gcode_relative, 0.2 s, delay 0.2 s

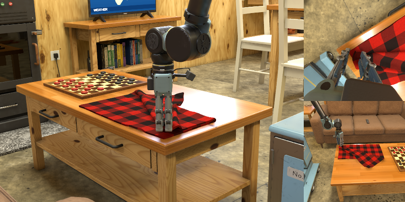R 303 -604 498, 1 0 -100, -70 -72 -1, 36. Camera 1083 277 903, -62 -74 -27, -76 65 -3

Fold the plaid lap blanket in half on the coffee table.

G91 G1 X-35.8 Y-31.1 Z10.1 A0.3 B0.1 C-5.3 S36.2
